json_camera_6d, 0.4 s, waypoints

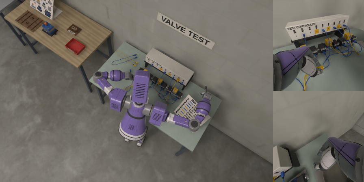R 638 27 2057, -42 -11 90, 89 12 43, 14, tips 15 27 124, 15 68 125, 7 43 74, -10 40 66. L 33 -80 2257, 25 70 67, -63 65 -44, 0, tips 14 -37 124, 16 -59 126, 7 -44 63, -10 -42 56. Base. Camera 2198, 2 -41 -91
{"right": {"position": [0.638, 0.027, 2.057], "rotation": [0.153, -0.987, -0.049, 0.893, 0.117, 0.435], "gripper": 0.014, "thumb": [0.015, 0.027, 0.124], "index": [0.015, 0.068, 0.125], "middle": [0.007, 0.043, 0.074], "ring": [-0.010, 0.040, 0.066]}, "left": {"position": [0.033, -0.080, 2.257], "rotation": [0.739, 0.313, -0.596, -0.626, 0.646, -0.437], "gripper": 0.000, "thumb": [0.014, -0.037, 0.124], "index": [0.016, -0.059, 0.126], "middle": [0.007, -0.044, 0.063], "ring": [-0.010, -0.042, 0.056]}, "base": [0.000, 0.000, 0.000]}

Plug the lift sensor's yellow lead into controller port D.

{"right": {"position": [0.638, 0.027, 2.057], "rotation": [0.161, -0.986, -0.050, 0.891, 0.123, 0.437], "gripper": 0.015, "thumb": [0.015, 0.027, 0.124], "index": [0.015, 0.068, 0.125], "middle": [0.007, 0.043, 0.074], "ring": [-0.010, 0.040, 0.065]}, "left": {"position": [0.089, -0.116, 2.256], "rotation": [0.909, -0.114, -0.402, -0.140, 0.824, -0.549], "gripper": 0.001, "thumb": [0.018, -0.061, 0.115], "index": [0.021, -0.034, 0.115], "middle": [0.007, -0.044, 0.063], "ring": [-0.010, -0.041, 0.057]}, "base": [0.000, 0.000, 0.000]}
